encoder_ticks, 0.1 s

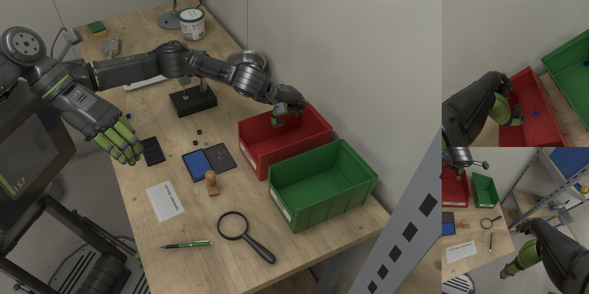R joints 141 14 -89 102 -76 91 -92, 360 31 1256, 0 0 -100, 100 0 0, 96, tips 15 -12 123, 21 106 124, 4 106 125, -13 107 122, -28 104 102. L joints 86 45 -72 73 40 -92 72, 633 411 1056, 7 9 -99, -62 -78 -11, 20, tips 17 -22 107, 17 -71 108, 6 -43 74, -10 -40 66, -22 -39 59. Torso joints 425. Camera 757 -324 1754, -28 61 -74, 93 37 -5
3648,2210,1036,3212,1181,3089,1006,96,15,-12,123,21,106,124,4,106,125,-13,107,122,-28,104,102,3029,2562,1224,2883,2507,1000,2873,20,17,-22,107,17,-71,108,6,-43,74,-10,-40,66,-22,-39,59,425

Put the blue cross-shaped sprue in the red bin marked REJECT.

3647,2210,1036,3213,1180,3088,1007,96,15,-12,123,21,106,124,4,106,125,-13,107,122,-28,104,102,3080,2550,1221,2859,2525,974,2841,20,16,-22,107,18,-71,108,6,-44,74,-10,-40,66,-22,-39,59,426
